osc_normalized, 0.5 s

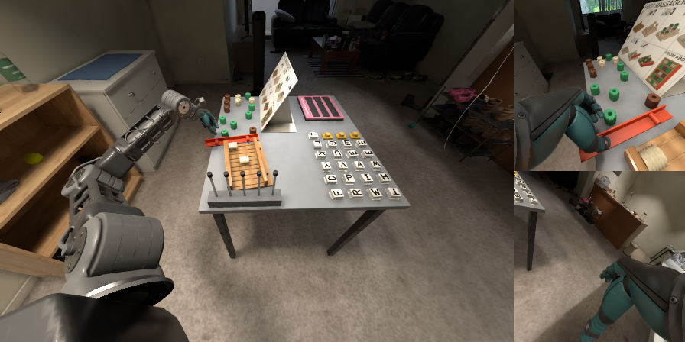R 433 -365 162, 0 0 -100, 100 0 0, 96, tips 15 -12 123, 21 106 124, 4 106 125, -13 107 122. L 326 759 82, 37 -22 -90, -34 -93 9, 37, tips 15 -21 124, 23 -73 125, 6 -73 126, -10 -40 66. Base. Head 63 49. Camera 195 70 556, 30 59 -75, 89 -45 0

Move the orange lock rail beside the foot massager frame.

[0.000, 0.000, 0.000, 0.000, 0.000, 0.000, -1.00, 0.000, 0.000, 0.000, 0.000, 0.000, 0.000, 0.000, 0.000, 0.000, 0.000, 0.000, 0.000, -0.280, 0.108, 0.019, -0.103, -0.483, 0.068, 0.25, 0.000, -0.008, -0.005, 0.000, 0.007, 0.000, 0.000, 0.008, 0.000, 0.000, 0.000, 0.000, 0.000, 0.000, 0.000, 0.000, 0.000]
